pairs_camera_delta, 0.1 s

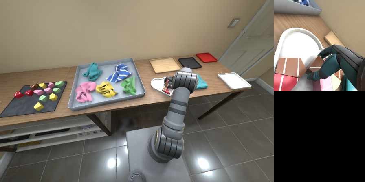R 284 -64 864, -4 62 78, -29 -76 59, 59, tips 13 3 105, 17 74 106, 3 75 106. Base. Head -10 52. Camera 677, 0 -62 -79

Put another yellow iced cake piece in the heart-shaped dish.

position x=+0 y=-1 z=-2 grip=+1 thumb thumb_x=+0 thumb_y=+1 thumb_z=+0 index index_x=+0 index_y=+1 index_z=+0 middle middle_x=+0 middle_y=+0 middle_z=-1 | base forward=+0 left=+0 turn_left=+0.0
